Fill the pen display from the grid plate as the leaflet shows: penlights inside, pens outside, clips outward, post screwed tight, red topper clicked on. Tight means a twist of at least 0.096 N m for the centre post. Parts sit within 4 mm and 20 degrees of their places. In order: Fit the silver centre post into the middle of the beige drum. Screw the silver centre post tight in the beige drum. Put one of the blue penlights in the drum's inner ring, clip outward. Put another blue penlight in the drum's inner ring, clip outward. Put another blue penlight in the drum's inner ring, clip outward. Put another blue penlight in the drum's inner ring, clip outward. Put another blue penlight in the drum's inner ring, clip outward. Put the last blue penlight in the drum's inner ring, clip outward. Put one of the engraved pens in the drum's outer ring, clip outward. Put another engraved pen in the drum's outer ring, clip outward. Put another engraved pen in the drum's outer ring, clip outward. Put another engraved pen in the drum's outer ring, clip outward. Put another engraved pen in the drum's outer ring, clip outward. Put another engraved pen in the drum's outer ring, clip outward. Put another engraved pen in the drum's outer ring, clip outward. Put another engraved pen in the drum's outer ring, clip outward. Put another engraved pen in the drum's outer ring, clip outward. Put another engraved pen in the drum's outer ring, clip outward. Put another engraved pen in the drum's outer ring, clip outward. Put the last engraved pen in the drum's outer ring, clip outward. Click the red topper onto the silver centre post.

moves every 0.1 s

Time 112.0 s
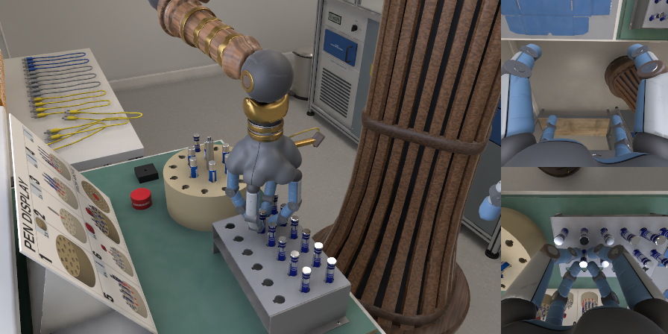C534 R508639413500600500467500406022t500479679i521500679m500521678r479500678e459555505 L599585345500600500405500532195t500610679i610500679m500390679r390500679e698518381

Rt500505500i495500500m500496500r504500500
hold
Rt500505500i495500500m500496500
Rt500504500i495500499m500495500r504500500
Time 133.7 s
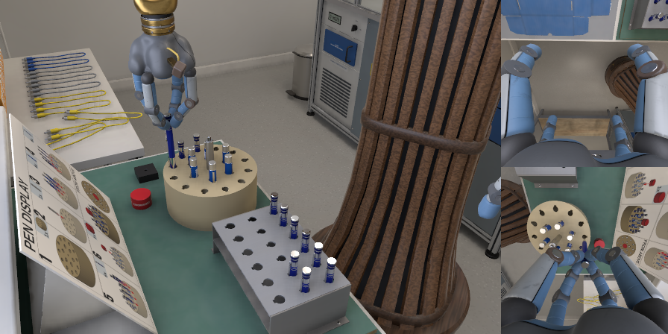C534 R459610454500600499406501533008t500486678i515499677m500514678r487500678e450546558 L599585346500600500405500532195t500610679i610500679m500390679r390500679e698518380

R501512501e500507496
R501501500e499498497
Re499500496 Le497503499
hold
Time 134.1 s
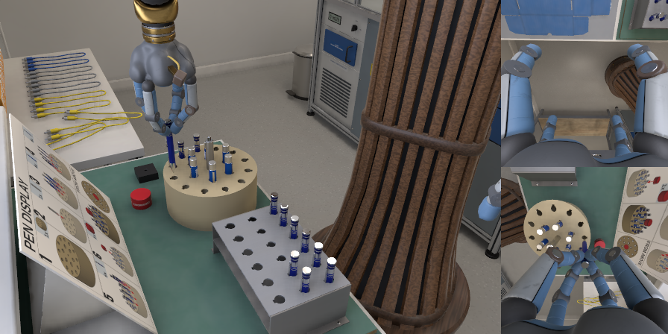C534 R459612454500600500406500533008t500486678i515499677m500514678r487500678e450547559 L599585345500600500405500532195t500610679i610500679m500390679r390500679e698519381

hold
hold
hold
R502499500
R502499500t500508496i492501496
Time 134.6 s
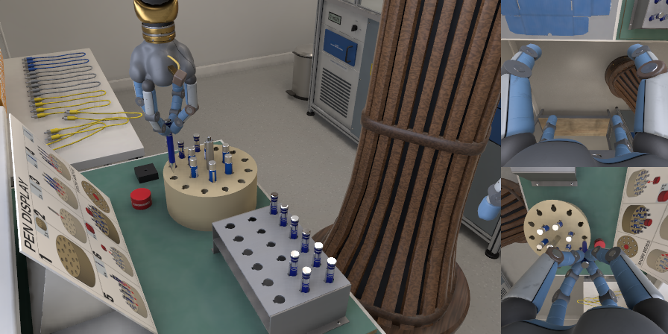C534 R459612454500600500406500533008t500486678i515499677m500514678r487500678e450547558 L599585345500600500405500532195t500610679i610500679m500390679r390500679e698519381

hold
R501498500
hold
hold
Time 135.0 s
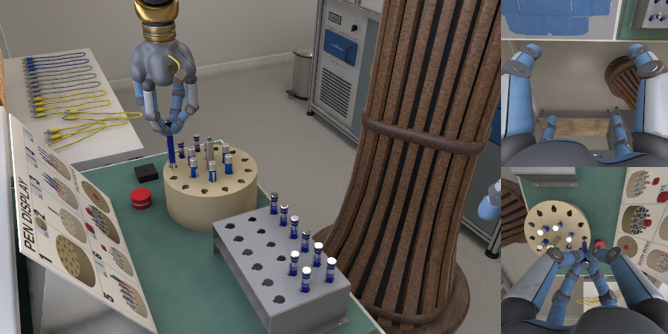C534 R460612454500600500406500533008t500486678i515500678m500514678r487500678e450547558 L599585345500600500405500532195t500610679i610500679m500390679r390500679e698519381

R502504500
R502510500
R502514500
R501516501
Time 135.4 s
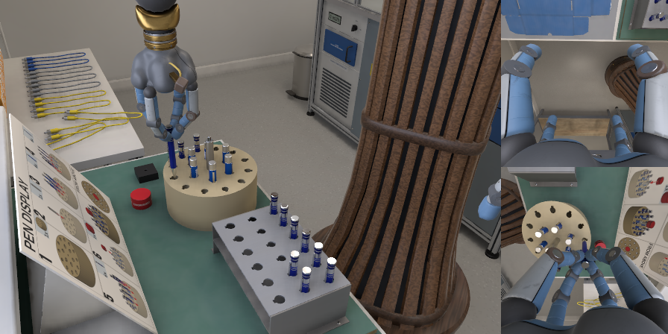C534 R460616454500600500406500533008t500486678i515500678m500514678r487500678e450550558 L599585345500600500405500532195t500610679i610500679m500390679r390500679e698519381

R501521502
R501526502e501512499
R501527501
R501526501i492500496m500488493r508500496
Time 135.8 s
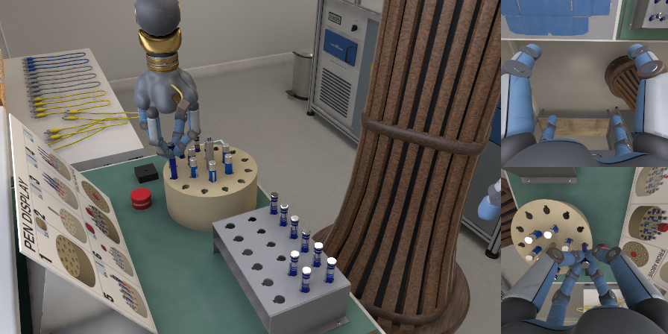C534 R460627454500600500406500533008t500486678i515500678m500514678r487500678e451555558 L599585345500600500405500532195t500610679i610500679m500390679r390500679e698519381

R502522501
R501516501
R501511501
R502507501
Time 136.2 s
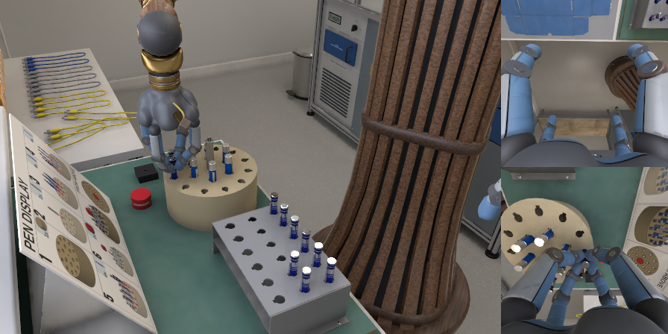C534 R460636454500600500406500533008t500486678i515500678m500514678r487500678e452561558 L599585345500600500405500532195t500610679i610500679m500390679r390500679e698519381

R501503501
hold
hold
R501499501t500506496i494500497m500491495r506500497
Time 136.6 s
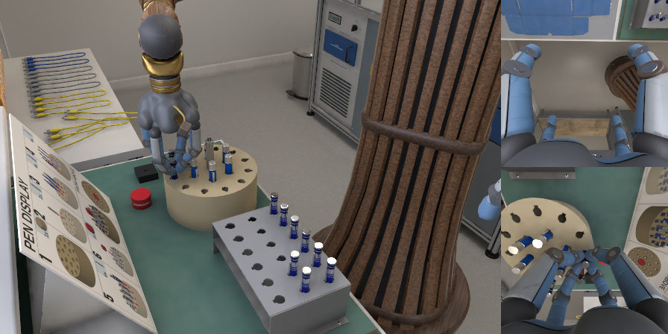C534 R460637454500600500406500533008t500486678i515500678m500514678r487500678e452561558 L599585345500600500405500532195t500610679i610500679m500390679r390500679e698519381

R501500501t500502499i498500499m500497498r502500499
Rt500499500i501500500m500501500r499500500
R501498500t500499500i501500500m500501500r499500500
R501496500t500498500i502500500m500502500r498500500
